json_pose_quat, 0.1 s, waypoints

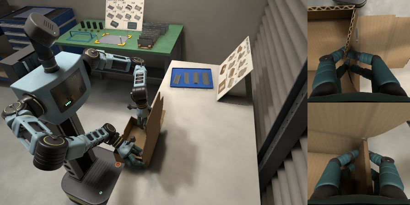R 516 -90 836, 81 -7 -59, 11 -96 26, 6, tips 19 -6 130, 19 16 131, -19 8 129, -19 -16 129. L 432 144 837, 7 1 -100, -9 100 0, 0, tips 18 -17 115, 19 -31 134, -19 -25 134, -19 -12 113. Base. Camera 816 -522 1687, -33 66 -67, 92 40 -6
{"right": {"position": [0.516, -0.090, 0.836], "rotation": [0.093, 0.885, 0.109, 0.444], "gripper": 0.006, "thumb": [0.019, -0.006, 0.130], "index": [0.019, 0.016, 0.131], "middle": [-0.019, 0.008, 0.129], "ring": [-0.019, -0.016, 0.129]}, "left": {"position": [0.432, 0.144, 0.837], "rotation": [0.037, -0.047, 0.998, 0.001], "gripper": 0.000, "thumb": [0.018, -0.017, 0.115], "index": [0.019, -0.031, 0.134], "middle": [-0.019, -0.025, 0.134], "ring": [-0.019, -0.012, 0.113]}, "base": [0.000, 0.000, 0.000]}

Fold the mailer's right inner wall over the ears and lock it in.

{"right": {"position": [0.517, -0.093, 0.830], "rotation": [0.077, 0.873, 0.116, 0.468], "gripper": 0.000, "thumb": [0.018, -0.003, 0.129], "index": [0.019, 0.008, 0.128], "middle": [-0.019, 0.003, 0.127], "ring": [-0.019, -0.015, 0.128]}, "left": {"position": [0.434, 0.145, 0.833], "rotation": [0.038, -0.048, 0.998, 0.013], "thumb": [0.019, -0.026, 0.106], "index": [0.019, -0.007, 0.130], "middle": [-0.019, -0.006, 0.129], "ring": [-0.019, -0.021, 0.104]}}
